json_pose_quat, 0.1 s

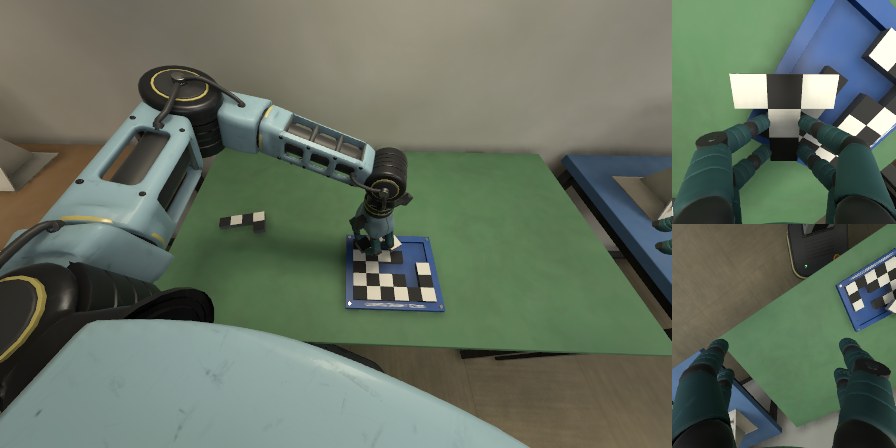R 373 -364 323, 0 0 -100, 22 97 0, 112, tips 19 -66 131, 19 66 131, -19 66 131, -19 -66 131. L 404 44 65, 0 1 -100, -64 -77 -1, 27, tips 19 22 130, 19 -21 130, -19 -21 130, -19 22 131. Base. Head 21 56. Camera 119 24 550, 52 20 -83, 35 -94 0
{"right": {"position": [0.373, -0.364, 0.323], "rotation": [0.002, -0.112, -0.994, -0.002], "gripper": 0.112, "thumb": [0.019, -0.066, 0.131], "index": [0.019, 0.066, 0.131], "middle": [-0.019, 0.066, 0.131], "ring": [-0.019, -0.066, 0.131]}, "left": {"position": [0.404, 0.044, 0.065], "rotation": [0.003, -0.941, 0.337, 0.002], "gripper": 0.027, "thumb": [0.019, 0.022, 0.130], "index": [0.019, -0.021, 0.130], "middle": [-0.019, -0.021, 0.130], "ring": [-0.019, 0.022, 0.131]}, "base": [0.000, 0.000, 0.000], "head": [0.362, 0.982]}

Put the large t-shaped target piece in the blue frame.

{"right": {"rotation": [0.002, -0.112, -0.994, -0.003]}, "left": {"position": [0.384, -0.007, 0.059], "rotation": [0.004, -0.862, 0.507, 0.002], "gripper": 0.012, "thumb": [0.019, 0.015, 0.129], "index": [0.019, -0.011, 0.127], "middle": [-0.019, -0.010, 0.127], "ring": [-0.019, 0.010, 0.127]}}
